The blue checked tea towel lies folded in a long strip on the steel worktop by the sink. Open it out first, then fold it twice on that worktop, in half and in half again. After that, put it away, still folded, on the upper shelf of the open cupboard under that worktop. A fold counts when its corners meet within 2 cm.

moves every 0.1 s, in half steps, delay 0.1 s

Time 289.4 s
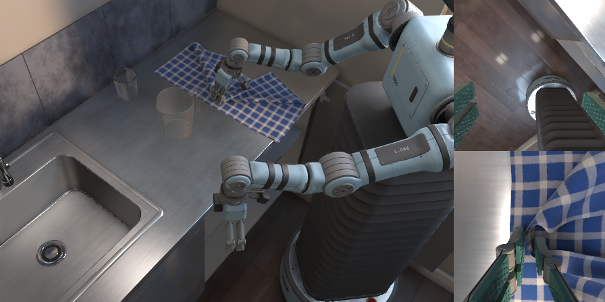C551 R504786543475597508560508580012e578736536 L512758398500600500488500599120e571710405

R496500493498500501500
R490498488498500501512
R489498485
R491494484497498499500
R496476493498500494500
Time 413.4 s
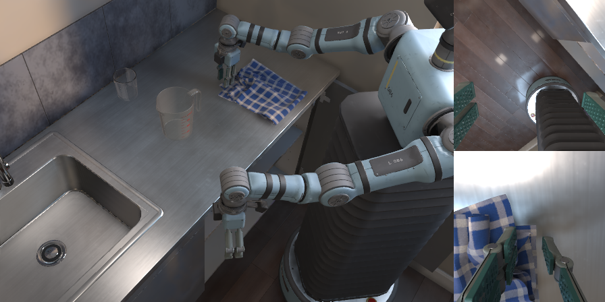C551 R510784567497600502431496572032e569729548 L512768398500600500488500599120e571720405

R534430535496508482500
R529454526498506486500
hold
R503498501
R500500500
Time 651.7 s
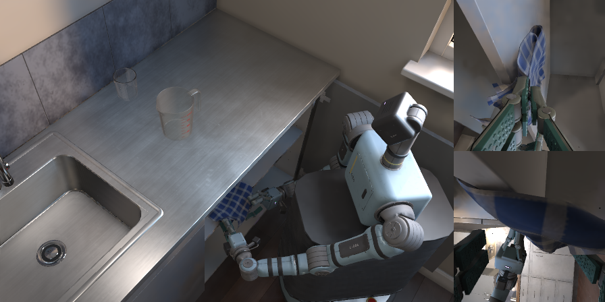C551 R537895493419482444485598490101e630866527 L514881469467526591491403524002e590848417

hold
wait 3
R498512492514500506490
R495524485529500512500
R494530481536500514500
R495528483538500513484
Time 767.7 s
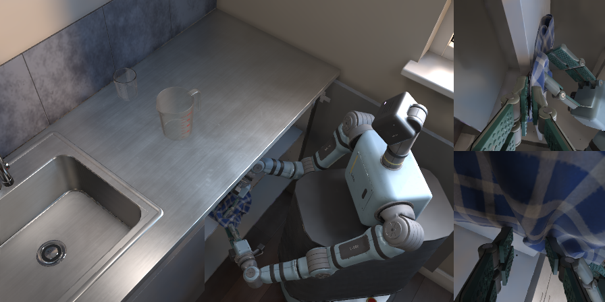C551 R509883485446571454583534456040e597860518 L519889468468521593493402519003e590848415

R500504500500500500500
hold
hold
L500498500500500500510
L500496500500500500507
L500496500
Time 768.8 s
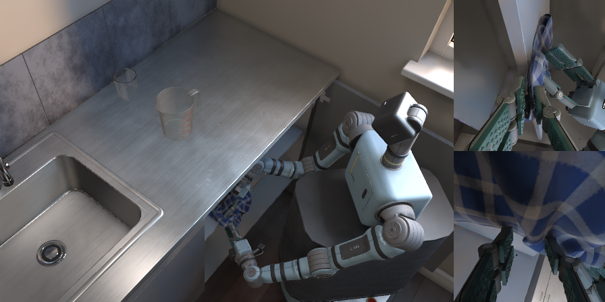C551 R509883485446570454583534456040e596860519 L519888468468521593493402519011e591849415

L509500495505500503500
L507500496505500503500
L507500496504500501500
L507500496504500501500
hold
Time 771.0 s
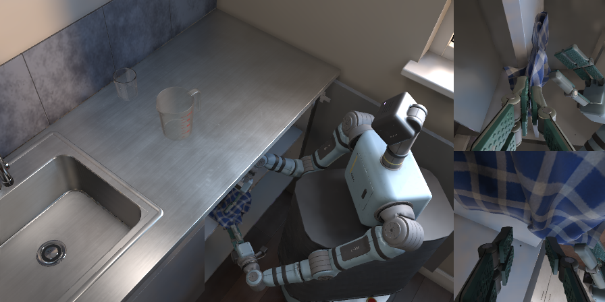C551 R511874488446571455582535455040e596860520 L521888467468515594495401515002e592850414

R531462530500506500500 L488478510
R519478519 L483480514
L478482517500496500500
R500500500499500498500 L476484518
L476484518500494500500
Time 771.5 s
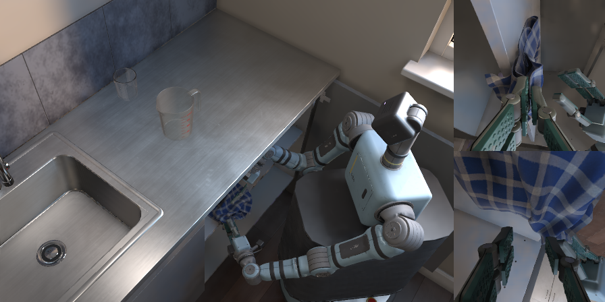C551 R516868493444571457581535452040e598860526 L517883470467516593494401515002e591848416

L477488520500492500500
L475494520500490500500
L473500521501490502500
L473502521501490502500
L483506512500494500500
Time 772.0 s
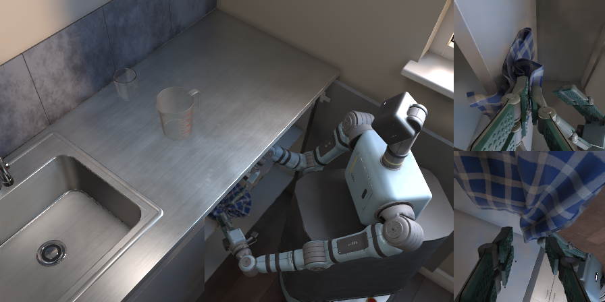C551 R516868493444571457581534452040e598860526 L511880476461514591494401513002e587844419

L493508504e463456497
R500500500 L505510494e484482495
L512510490497504499500e511514494
L513508488497506499500e522526495
L515508487497506499500e522526495
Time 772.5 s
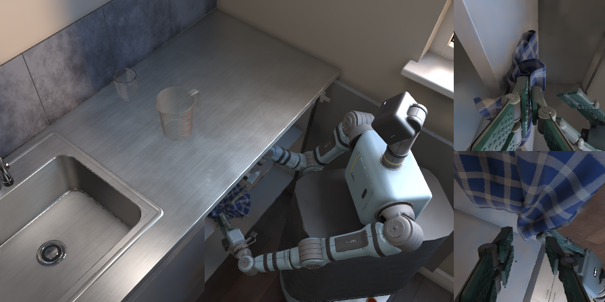C551 R516868493444571457581534452040e598860526 L511883476461515591494401514002e582839419

L517506486497504499500e519524494
L517506486497504499500e519520494
L517506488498504501500
L517508488500506500500
L513508489499504498500
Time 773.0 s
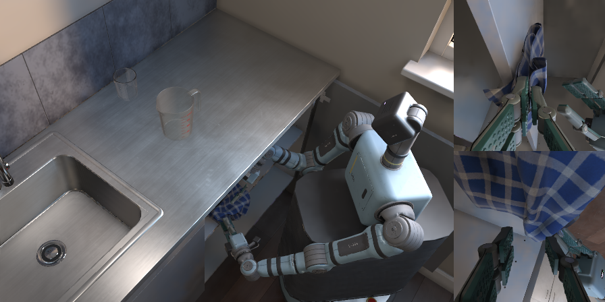C551 R516868493444571457581534452040e598860526 L515885472464518592494402517002e588845418

L510510491497504499500
L506510494
L505510494497502499500
L503506497
hold
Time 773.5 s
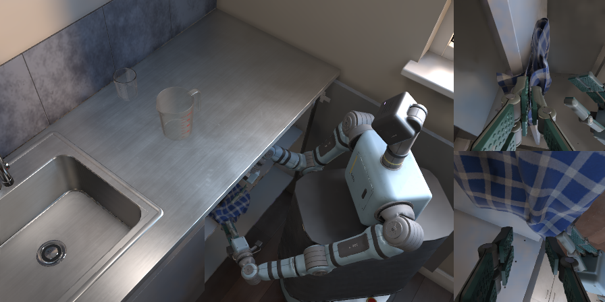C551 R516868493444571457581534452040e598860526 L517887470467519592493402518002e588845416

hold
L500500500
hold
hold
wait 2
R516496503502498514505 L501490497501500502500
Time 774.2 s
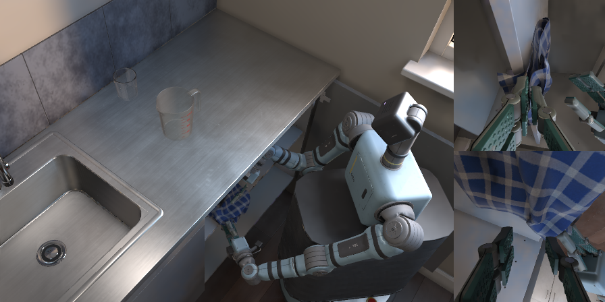C551 R516868493444571457581534452040e598860526 L517887470467520592493402518002e587845416

R531492505503496529500 L503478497503500501500
R539488504503494537500 L505472496503500501500
R537490503505492536505 L505474496505500503500
R534498500505492534500 L503476495507500502500
R530508495506490532500 L499476496507500502500
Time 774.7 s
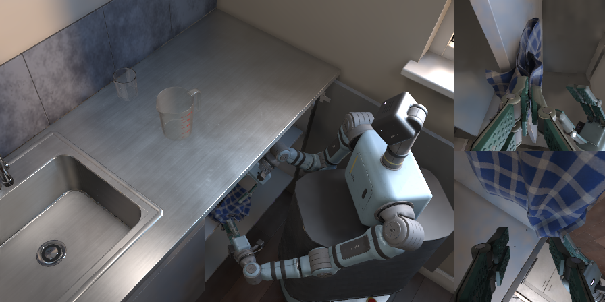C551 R524866494430556456571556457050e613864530 L517882469467517593494402516002e592850416

R531514490506490534500 L499474496505500503500
R531514490506490534500 L499474496507500502500
R531512490506490534500 L499474496507500502500
R531512490506488534500 L497476497507500502500
R529514491506488532500 L499486498
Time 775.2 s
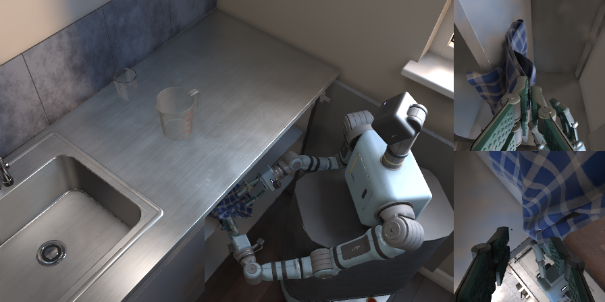C551 R532869491420536452554577467050e633865530 L517875468467512593496401511002e594851416

R527514493507490529500 L500494500503500501500
R518508496504496518500
hold
hold
R500500500500498500500
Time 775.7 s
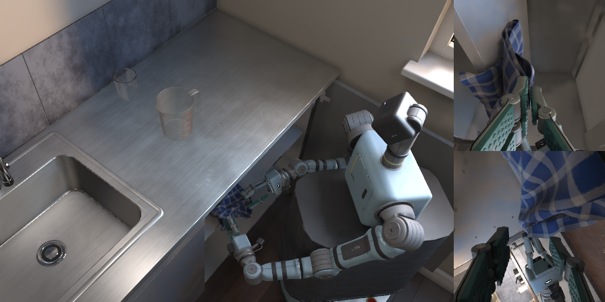C551 R536871490417524449542586472050e643864530 L517874468467510594497401510002e594851416

hold
hold
R495494506489502493510 L495490504
R489488512481504485500 L488480510503500501500
R488486514476504483500 L487474512
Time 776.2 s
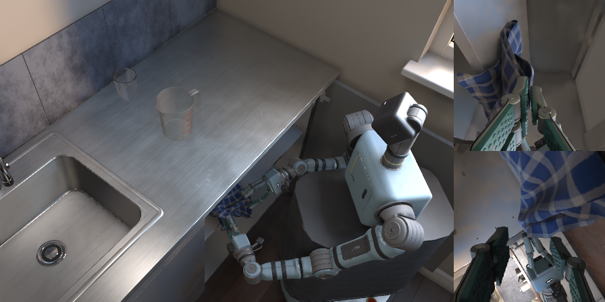C551 R536871491418524448545584468057e642864531 L516873468466510594497401510002e593851416

R488484516475506481500 L487474512503500501500
R488484516476506483500 L487472512503500501500
R486484515476506483500 L487474512504500501500
R486486515476504483500 L489476512504498501500
R490486514476504484500 L489476512505496503500
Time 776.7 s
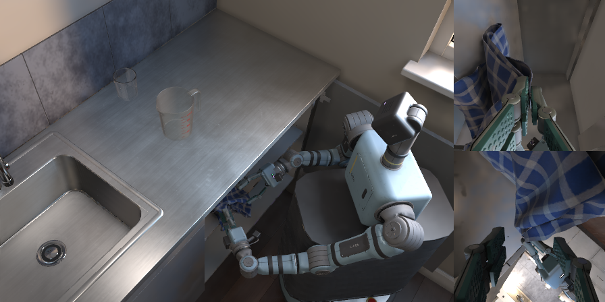C551 R532867495420526446556565449060e636862540 L513866472466507594497400507002e591848418

R494490508484504490500 L490476514
R499496503 L492476513503496501500
L491476511503496501500
L491478511504496501500
R500500500 L494484508
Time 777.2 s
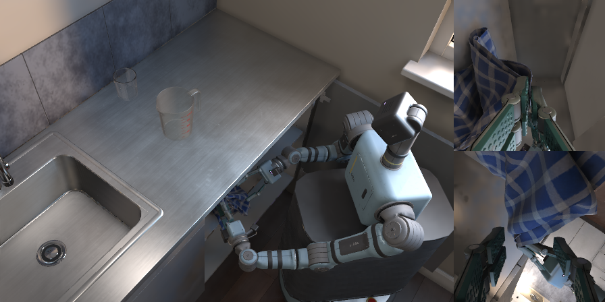C551 R531865497421526445559557442060e634861544 L510860475463504593499400504002e590848421

hold
hold
hold
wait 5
L504510492498502501500
L508522487498504501500
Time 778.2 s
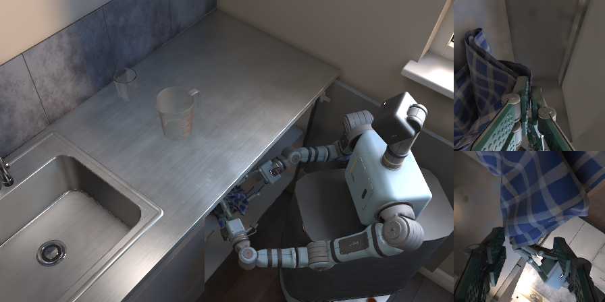C551 R531865497421526445559557442060e634861544 L510859476463504593499400503002e590847421

L511526482497504499500
R499500498501500497480 L512524484497504499500
R495498491503504489500 L512526484496504499500
R489496485506508479500 L512526484
R486494481507510475500 L510526484495502497500
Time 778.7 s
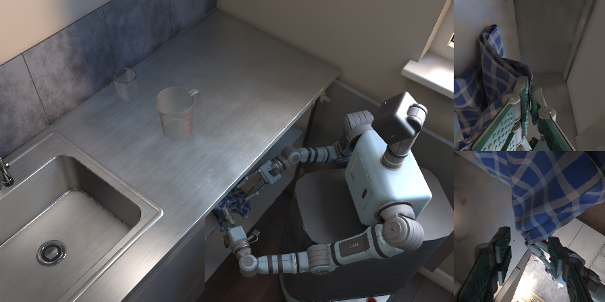C551 R530865495421531447561554442040e633862543 L512866472466506594499400506002e590848418

R484494482507510475490 L507526487495502497500
R477494493505510477500 L505528490495502497500
R469496501505508477500 L503528491493502498500
R464498505505506477500 L503526491493502498500
R464498507504506480500 L503526491493502498500
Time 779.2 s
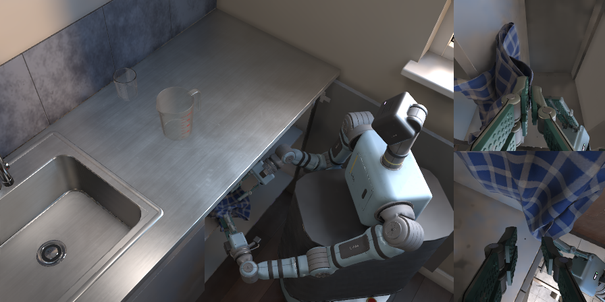C551 R524864493426550455566544439031e619865531 L514873468468511594497401510002e590848416

R463498508505508482500 L505528490493500498500
R464500507505508482489 L505524490495500497500
R468502500503506484500 L503514495
R470508493502504487500 L501504497
R471512488501502489500 L500500500498500501500
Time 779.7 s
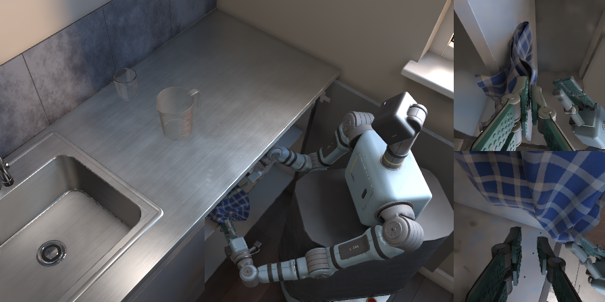C551 R515864494433563461569534437020e603862526 L515878466468515594495401514002e589847414

R473512488501502491500 L500500500
R471510488501502491500
R472510490501502491500
R472512490503502491500
R476512489501502491500
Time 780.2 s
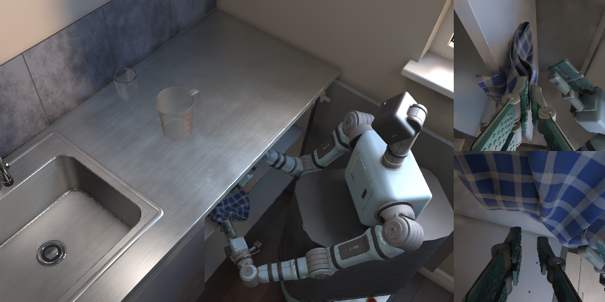C551 R507868491439570463571528436020e594859520 L515878466468515594496401515002e589847414

R483508493
hold
hold
hold
R488510495502498499487
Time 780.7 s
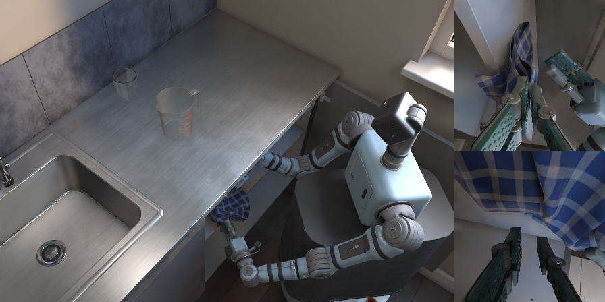C551 R504869490441572463572526435020e590857518 L515878466468515594496401515002e589847414

R476518491501496497500
R472522490499494498500
R474522491499494498500
R472520492
R474520489500496500500
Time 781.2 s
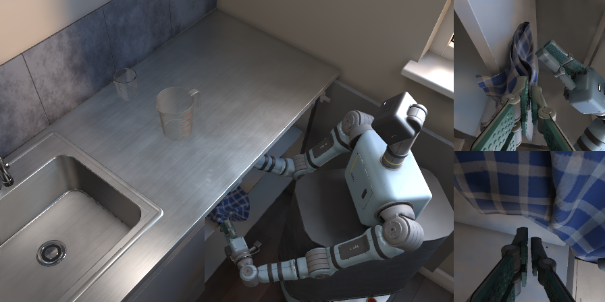C551 R498874488444573461575525439003e586854517 L515878466468515594496401515002e589847414

R482520491 L495500504
R494518494 L491502505499498498500
R498518494 L489502506
R498518492 L489504506498496501500
R498516494 L487504506
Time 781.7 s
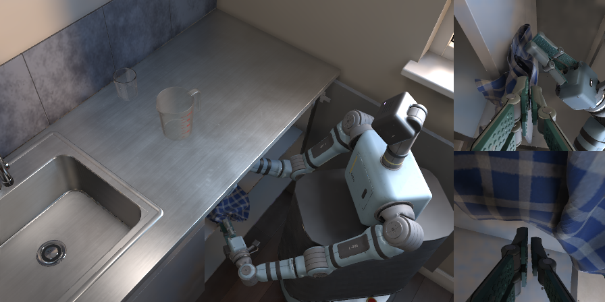C551 R494880486445573460576525440003e584853515 L513879468467515593495401514002e587845414

R500510500 L489502506499496498500
R501510502 L493502504499498498500
R500510500
hold
hold
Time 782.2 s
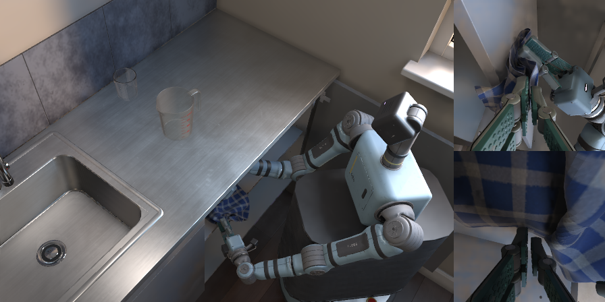C551 R494883485445573460576525440003e584853515 L511879469465516593494401515002e585842415

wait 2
R500502500
R500506500
R500508500
R501506502
R503506501
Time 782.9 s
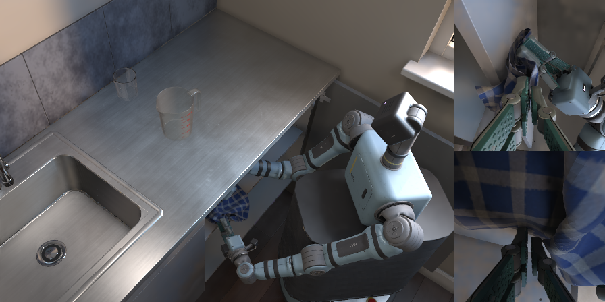C551 R494883485444573460576525440003e585853515 L511879469465516593494401515002e585843415

hold
R498506501
R495506504
R492506507
R490506509
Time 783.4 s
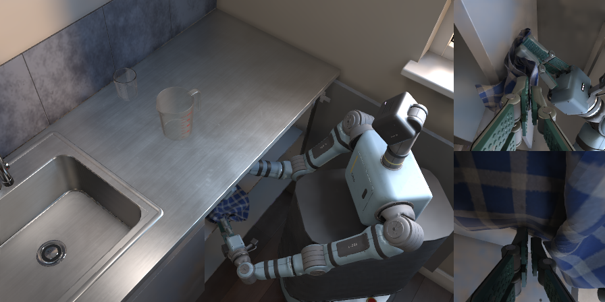C551 R494884486444573460576525440003e585853515 L512879469465516593495401515002e585843415

R490504509
R490504507
R490506507
R490506509
R492504509
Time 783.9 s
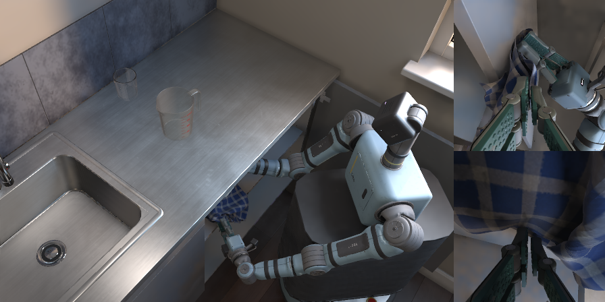C551 R491884487444573460576525440003e582852516 L512879469465516593495401515002e585843415

hold
hold
hold
L505506503
R500506500 L508512504497500499500
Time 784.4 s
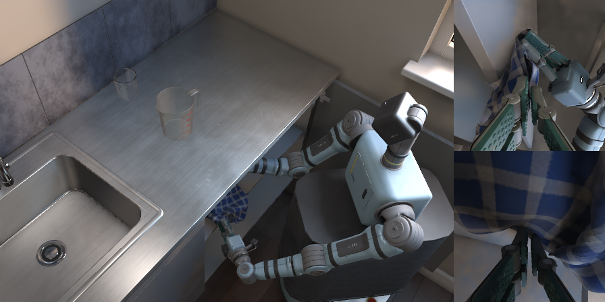C551 R490884488444573460576525440003e582851517 L512879469465516593495401515002e585843415

L510514505497498499500
L510514505
L509514508497500499500
L507514508
L504514507497500499500
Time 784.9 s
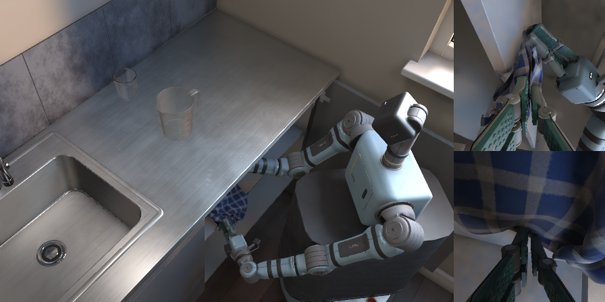C551 R490884488444573460576525440003e582851517 L514883470465518592494402517002e588846416

L502512506497500499500
L496508508497498499500
L493504511497498499500
L491502511497498499500
L489500512497496499500
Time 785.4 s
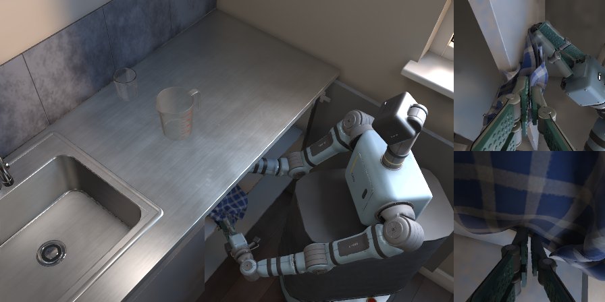C551 R490884488444573460576525440003e582851517 L514885472464519591493402518002e587845418

L489500512
L489500512498496501500
L489502512
L491502511
L494504506499498498500
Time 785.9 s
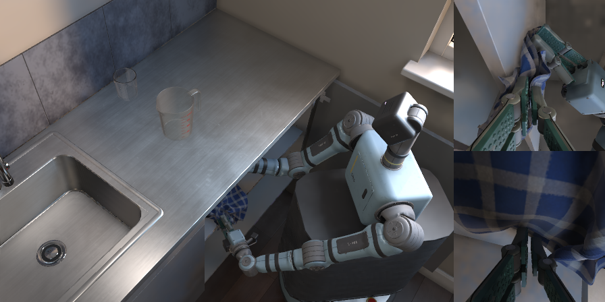C551 R490884488444573460576525440003e582851517 L512885476462520590493402519002e585843419

L496508501
hold
hold
hold
hold
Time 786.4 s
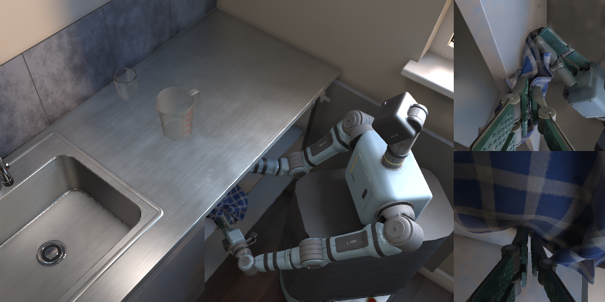C551 R490884488444573460576525440003e582851517 L511885476461521590492402519002e583840419

hold
hold
hold
L498504501
L500506500
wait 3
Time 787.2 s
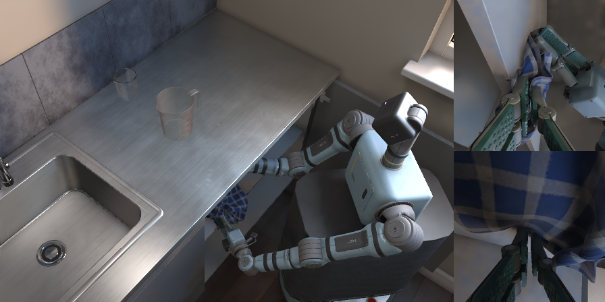C551 R490884488444573460576525440003e582851517 L511886476461520590492402519002e582838419

hold
L499506498
hold
hold
L498504501
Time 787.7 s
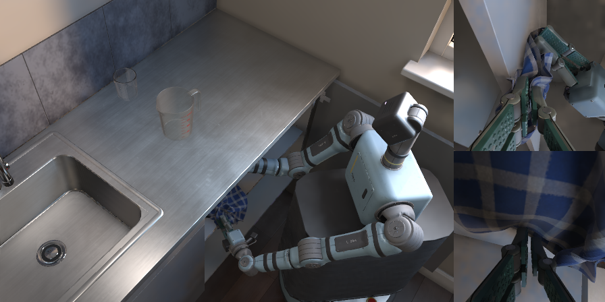C551 R490884488444573460576525440003e582851517 L511886476461520590492402519002e581838419

Le504504501
hold
hold
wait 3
R497506503
R494506506
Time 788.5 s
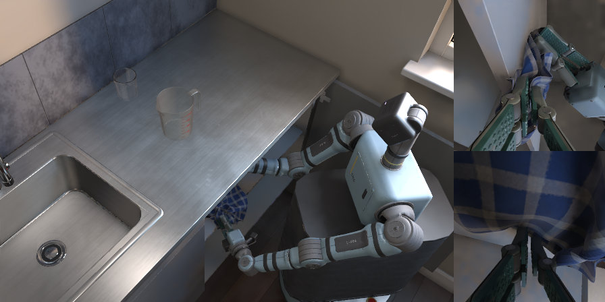C551 R490884488444573460576525440003e582851517 L511886476461520590492402519002e582839419

R492506509
R492506509
R492506507
R490506507
R490506509
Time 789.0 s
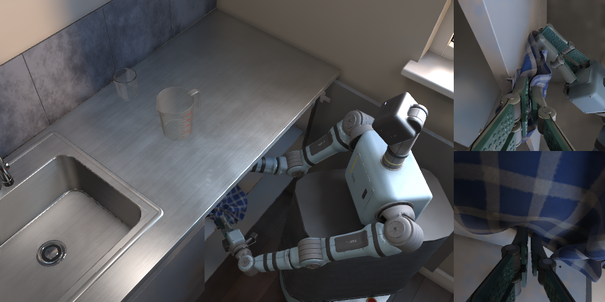C551 R489884490444573460576525440003e580850518 L511886476461520590492402519002e581839419

R490506509
R492506509
R492506509
hold
hold
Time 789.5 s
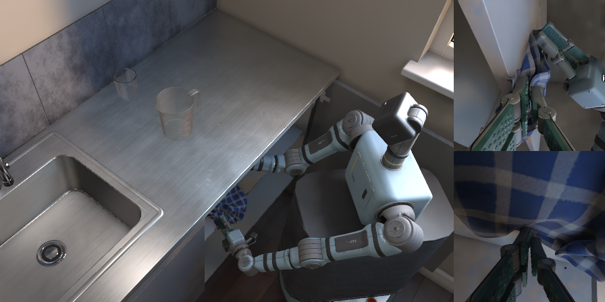C551 R487884492444573460576525440002e578849519 L511886476461520590492402519002e581839419

hold
R495506504
R490506507
R487504512
R485504513
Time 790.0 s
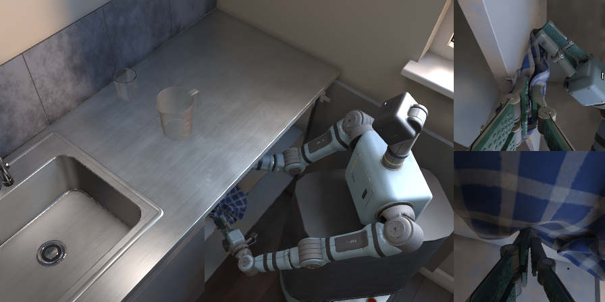C551 R486884493444573460576525440002e578848520 L511886476461520590492402519002e581839419

R485504513502500499500
R485504513
R485502513
R485502513
R485504513
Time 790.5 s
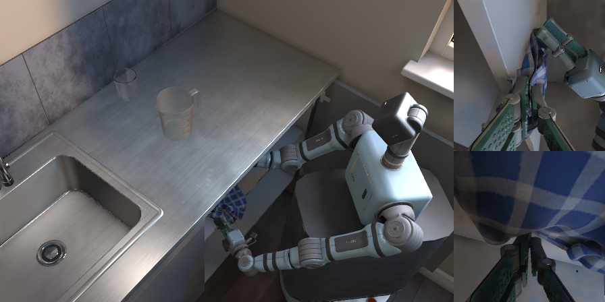C551 R482883496445573460576525440002e574845521 L511886476461520590492402519002e581839419

R487504512
R487502512
R487502512
R485504513
R485502513
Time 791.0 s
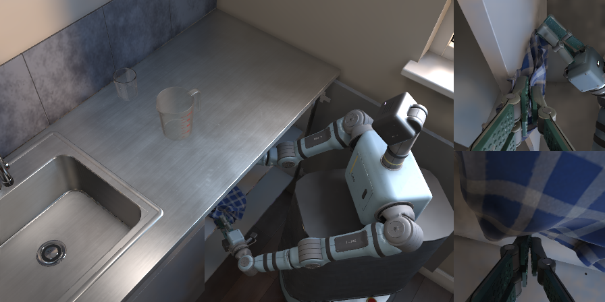C551 R479884499445573460576525440002e571842522 L511886476461520590492402519002e581839419

R487502511
R487502511
R490502507
R495500504
hold
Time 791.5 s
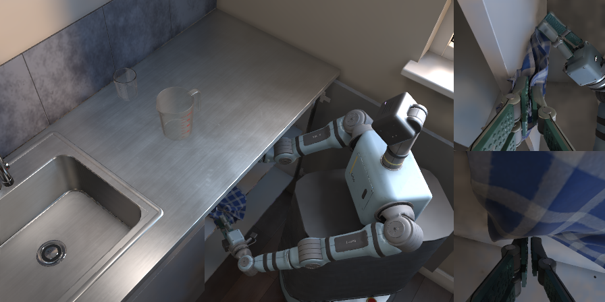C551 R476884501445573460576525440003e568837523 L511886476461520590492402519002e581839419

hold
hold
R502486499 Le516518503
R504474499 Le516518503
R504468499 Le509508501
R505466496498500501517 Le504502501
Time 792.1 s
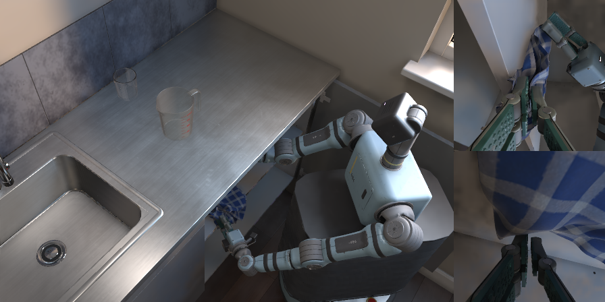C551 R477881501445573461576525440003e569839524 L511886476461521590492402519002e583841419

R524472488 L500502500e507502502
R542480480 Le504500501
R550482478499500498500
R551484475 L500504500
R550484474
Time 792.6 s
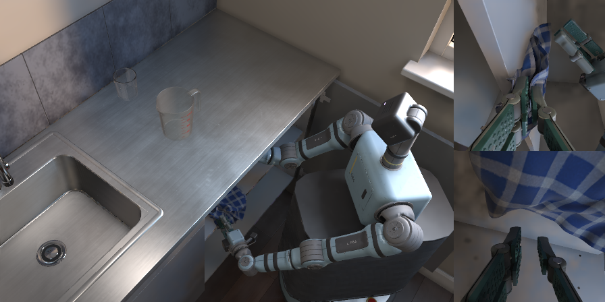C551 R484874498444573461575525439020e575846524 L511886476461520590492402519002e583841419

R552484473500498500520
R555490474501494502500
R555498474501492502500
R557502474501490504500
R557502474501488504500
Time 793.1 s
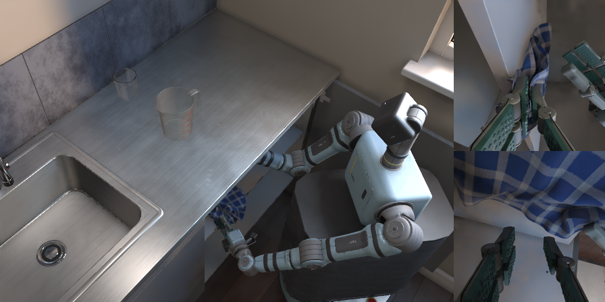C551 R499870492443572460576527441041e585854521 L511886476461520590492402518002e583840419

R557502474501488504500
R553502475501490504500
R534502483
hold
hold
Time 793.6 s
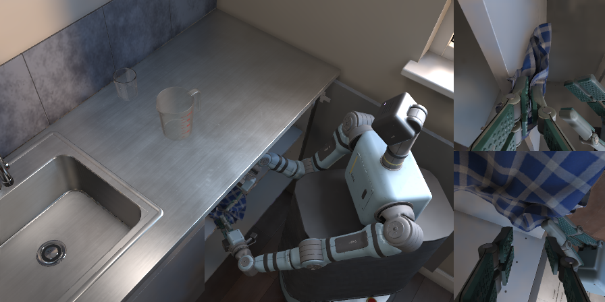C551 R512870486443570457579532447040e596860517 L511886476461520590492402519002e583840419

hold
hold
R507504515499510498466 L498498501
R514508531498520494500 L496492501500498500500
R516512539498524494500 L496488501
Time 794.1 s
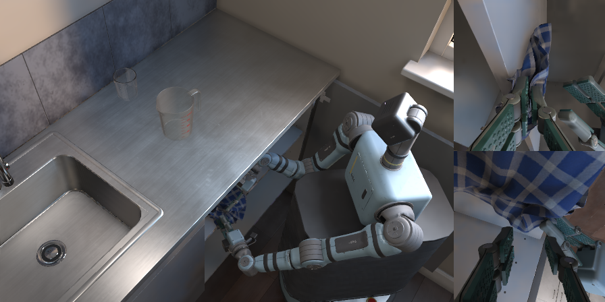C551 R512871487443571458578530445036e596861517 L511886476461521590492402519002e583841419

R516512539496526495500 L497486503
R516512539496526495500
R516514537498524492500
R511520528501516496500 L500500500
R509526516
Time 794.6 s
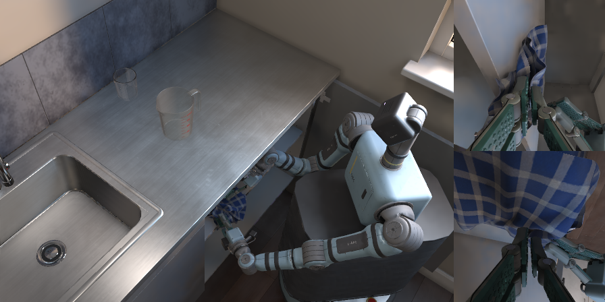C551 R517874497439573469565525428003e603863522 L510883476461520590492402518002e586844420

R507528508
R506526506
R504520505500500500500
R503512501
R500508500
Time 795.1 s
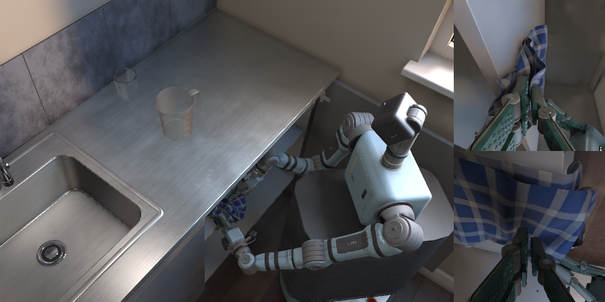C551 R518880500438573471563525427003e607864525 L510883476460520590492402518002e586844420

R500506500
R500506500
R500506500
hold
R500502500
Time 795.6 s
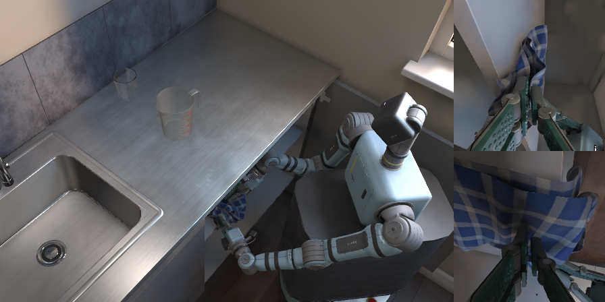C551 R518882500438573471563525427003e608864524 L510883476460520590492402518002e586844420

hold
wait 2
R502502499
R502504499
R500504500
R500504500
